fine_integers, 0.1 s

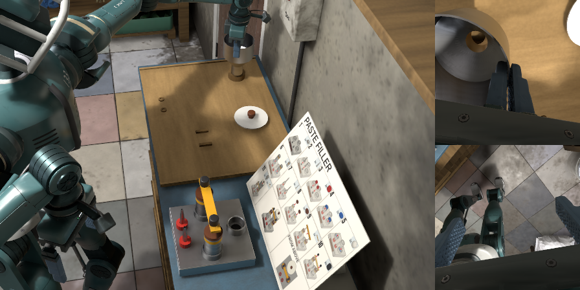R 310 -279 389, 0 0 -100, 0 -100 0, 110. L 342 708 156, -1 0 -100, 14 -99 0, 4. Base. Camera 695 -754 1227, -19 68 -71, 95 30 3
30964,-27893,38886,31413,-1,-3,11000,34223,70802,15580,31316,2262,-122,424,0,0,0

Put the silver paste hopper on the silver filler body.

30965,-27944,38864,31420,0,1,11000,35678,65909,17380,31328,2223,-127,0,-5,-6,-1
